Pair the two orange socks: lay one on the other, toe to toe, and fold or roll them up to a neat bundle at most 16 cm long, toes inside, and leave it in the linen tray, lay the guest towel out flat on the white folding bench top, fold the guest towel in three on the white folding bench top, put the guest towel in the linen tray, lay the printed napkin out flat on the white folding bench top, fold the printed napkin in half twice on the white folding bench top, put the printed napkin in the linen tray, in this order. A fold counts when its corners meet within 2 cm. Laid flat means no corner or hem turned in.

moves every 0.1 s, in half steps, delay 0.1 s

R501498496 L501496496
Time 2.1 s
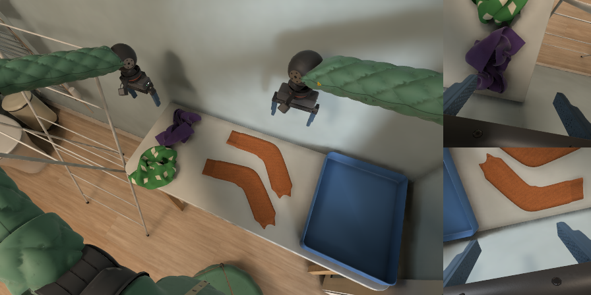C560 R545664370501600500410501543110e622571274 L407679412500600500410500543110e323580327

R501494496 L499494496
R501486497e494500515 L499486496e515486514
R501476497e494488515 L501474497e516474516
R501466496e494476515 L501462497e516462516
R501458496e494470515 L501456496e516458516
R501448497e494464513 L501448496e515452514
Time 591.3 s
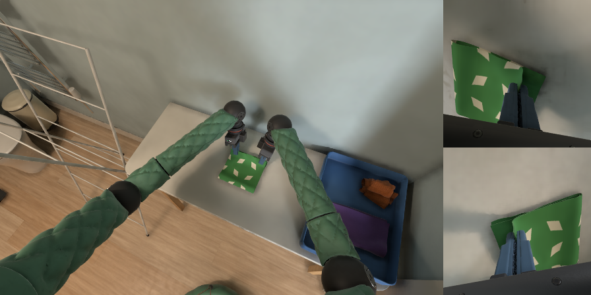C560 R524730361474594478459469414002e561666248 L498730374499594466541531586002e405673305

R502500499
hold
hold
hold
L502498499
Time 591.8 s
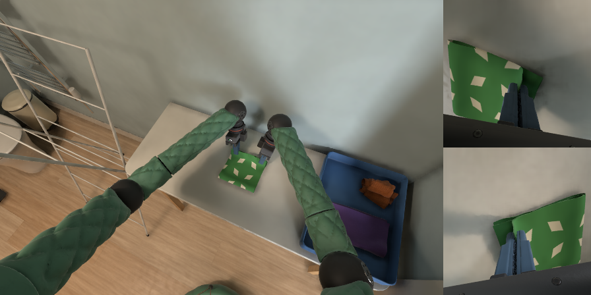C560 R524731361474594478459469414002e561665249 L498731374499594465541532585002e406673305

hold
hold
hold
R501498497 L499496498
R501502497 L499498498
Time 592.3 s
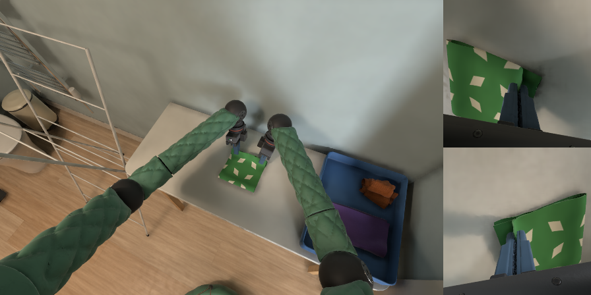C560 R524731361474594478459469414002e561665249 L498731374499594465541532585002e406673305

hold
R499498498500500500514 L501498497500500500514
R500496500500500500506 L503498501500500500506
R503496501501500502512 L503498503501498502512
R503496503 L506496504
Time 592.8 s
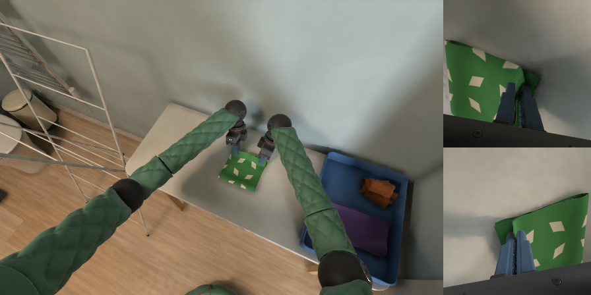C560 R525732362474594478459468414002e560665249 L498731375499594465541532585015e407673306

R504496505500500500522 L506496504500500500510
R505494509502500499500 L506496506501502497500
R508494510504500499533 L505496509504500499529
R508492512506500498500 L508494510506500498500
R508492512505500496511 L508492512506500498510
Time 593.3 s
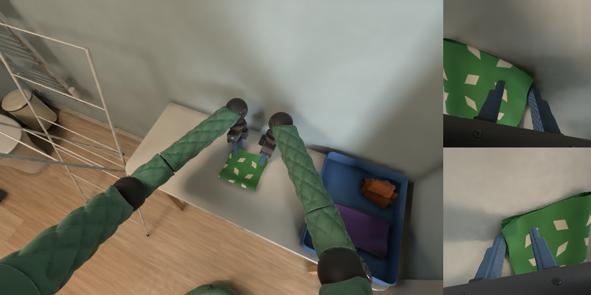C560 R526731365474595480459470414035e560664251 L500731378500595467541530586035e409672307

R508492510 L508490510
R504490507504500499500 L504490507504500499500
R503486503508500498500 L503486503507500496500
R503482497511500494500 L500480500511500494500
R501474496513500494500 L499472498513500494500
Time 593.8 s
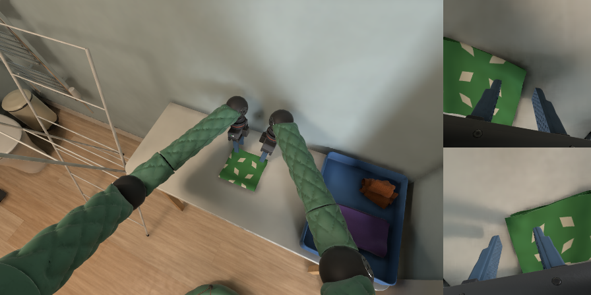C560 R527729367478596485458477412046e562663250 L501728380502596473542524588045e407671307

R501468496513500496500 L500468494513500494500
R500462494513500496500 L501462491513500494500
R499464492511500494500 L499462492511500494500
R500476494 L499474496508500498500
R499492496502500499500 L499490496
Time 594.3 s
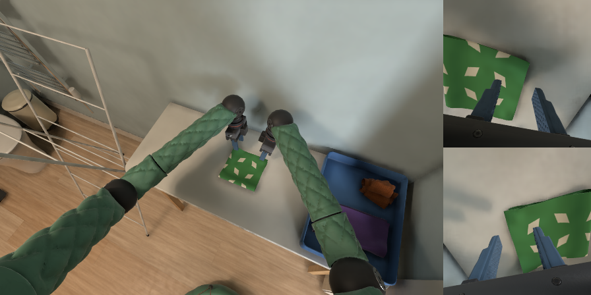C560 R527721366482598495457488410046e567665245 L500720379507598483543513589045e400673306

R499498498
hold
hold
hold
R500494494 L501494496
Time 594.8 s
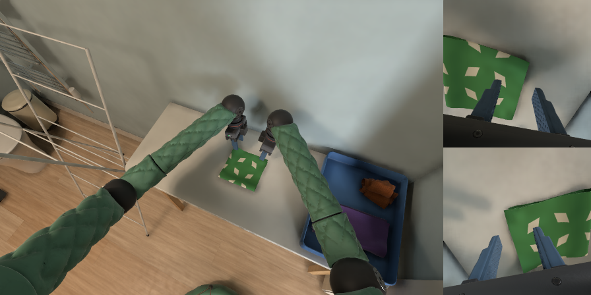C560 R527721366482598495457488410046e567665245 L500720379507598483543513589045e400673306

L501494496
hold
hold
R481498466510500497488 L487502460507500496489
R464500434516500492477 L473506425516500492477
